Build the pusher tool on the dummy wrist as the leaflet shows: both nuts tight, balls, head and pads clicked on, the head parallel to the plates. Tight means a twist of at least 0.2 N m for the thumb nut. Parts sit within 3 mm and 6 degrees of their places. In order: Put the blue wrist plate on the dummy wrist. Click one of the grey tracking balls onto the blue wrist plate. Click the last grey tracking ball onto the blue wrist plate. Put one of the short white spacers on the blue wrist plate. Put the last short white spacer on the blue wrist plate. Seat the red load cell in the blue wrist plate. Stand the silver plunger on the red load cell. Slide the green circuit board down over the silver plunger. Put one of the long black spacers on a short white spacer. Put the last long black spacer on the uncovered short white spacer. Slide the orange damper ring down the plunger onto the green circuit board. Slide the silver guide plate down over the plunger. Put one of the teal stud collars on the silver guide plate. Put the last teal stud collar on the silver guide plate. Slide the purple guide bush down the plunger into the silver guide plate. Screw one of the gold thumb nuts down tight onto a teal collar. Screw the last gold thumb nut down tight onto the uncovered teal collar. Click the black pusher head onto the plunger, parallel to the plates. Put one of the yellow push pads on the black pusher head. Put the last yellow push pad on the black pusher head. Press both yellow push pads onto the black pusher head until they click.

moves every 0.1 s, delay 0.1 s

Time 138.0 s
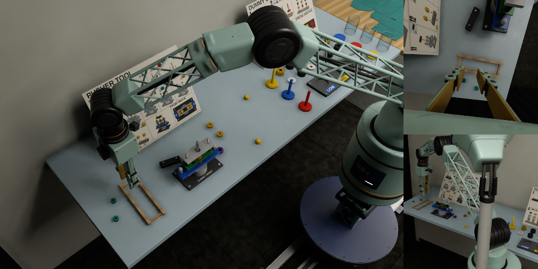C550 R435775430503600501566499425041e543654453

R467521484
R475518489
R482517492
R490513495
R495509498
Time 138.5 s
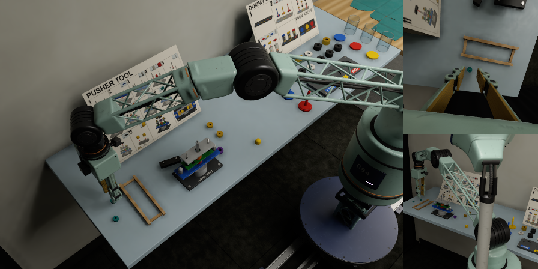C550 R424784425502600501566500425041e535673450

R498504499
hold
hold
hold
hold
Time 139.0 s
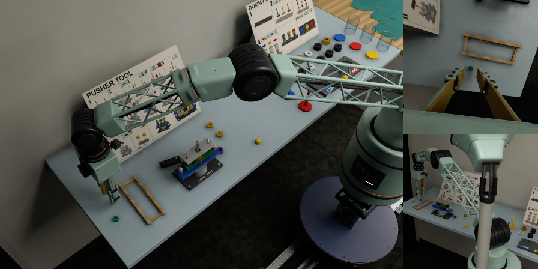C550 R423785424500600501567500425041e535673450

R500507501
R500513502
R500518502
R501516501
R500512500
